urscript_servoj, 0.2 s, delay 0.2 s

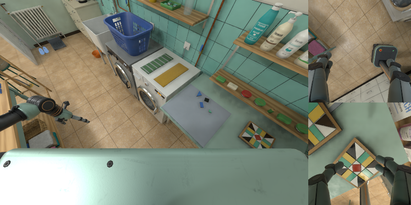R joints -53 69 48 124 -42 101, 59 -753 137, 0 0 -100, -98 -19 0, 75, tips 0 -46 143, 12 45 145, -12 45 145. L joints -30 80 103 73 -63 104, 344 511 241, 0 0 -100, 0 -100 0, 126, tips 0 75 145, 12 -74 147, -12 -74 147. Torso joints 939. Base. Camera 117 0 884, 50 0 -87, 0 -100 0
servoj([-0.9251, 1.2002, 0.8431, 2.1565, -0.7345, 1.7669]) # right
rq_move(104) # right
set_thumb([0.000, -0.046, 0.143]) # right
set_index([0.012, 0.045, 0.145]) # right
set_middle([-0.012, 0.045, 0.145]) # right
servoj([-0.5235, 1.4009, 1.7996, 1.2816, -1.1006, 1.8227]) # left
rq_move(0) # left
set_thumb([0.000, 0.075, 0.145]) # left
set_index([0.012, -0.074, 0.147]) # left
set_middle([-0.012, -0.074, 0.147]) # left
set_torso([0.939])
set_base([0.000, 0.000, 0.0000])

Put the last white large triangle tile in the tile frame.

servoj([-1.1091, 1.2974, 0.9219, 2.3800, -0.6664, 1.7178]) # right
rq_move(0) # right
set_thumb([0.000, -0.074, 0.146]) # right
set_index([0.012, 0.073, 0.147]) # right
set_middle([-0.012, 0.073, 0.147]) # right
servoj([-0.5243, 1.4023, 1.7997, 1.2825, -1.0995, 1.8229]) # left
